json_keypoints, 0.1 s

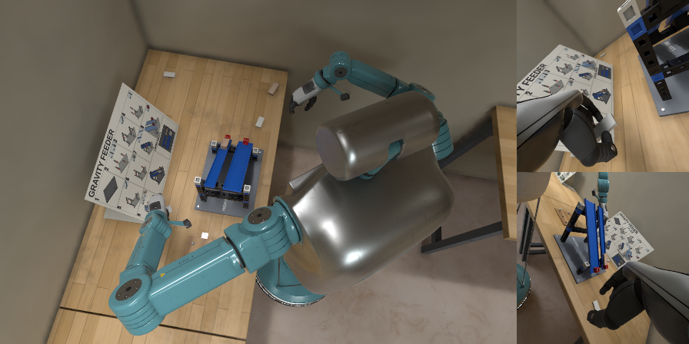R 410 -139 210, 0 0 -100, 25 97 0, 21, tips 15 22 125, 15 73 125, 6 43 74. L 337 443 112, 0 0 -100, -99 15 0, 11, tips 17 -28 106, 18 -64 108, 6 -44 70. Base. Camera -54 364 1282, 29 -22 -93, -50 -86 5
{"right": {"points": [410.5, -139.1, 330.2, 405.2, -159.3, 210.2, 415.6, -119.2, 210.2], "thumb": [15.4, 21.5, 124.5], "index": [15.0, 72.7, 125.2], "middle": [6.4, 43.2, 73.7]}, "left": {"points": [337.0, 442.9, 232.4, 322.2, 445.5, 112.3, 352.7, 441.0, 112.4], "thumb": [17.2, -28.2, 106.1], "index": [17.6, -64.4, 107.6], "middle": [6.3, -43.6, 69.8]}, "base": [0.0, 0.0, 0.000]}

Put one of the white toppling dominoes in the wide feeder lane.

{"right": {"points": [410.6, -139.1, 330.2, 405.2, -159.5, 210.2, 415.8, -119.0, 210.1], "thumb": [15.5, 21.6, 124.6], "index": [15.1, 73.2, 125.4], "middle": [6.4, 43.3, 73.9]}, "left": {"points": [367.0, 415.9, 250.0, 350.7, 421.3, 130.3, 379.5, 413.4, 129.8], "thumb": [17.2, -28.9, 105.7], "index": [17.6, -62.4, 107.0], "middle": [6.3, -43.6, 69.4]}, "base": [-0.1, -0.1, 0.000]}
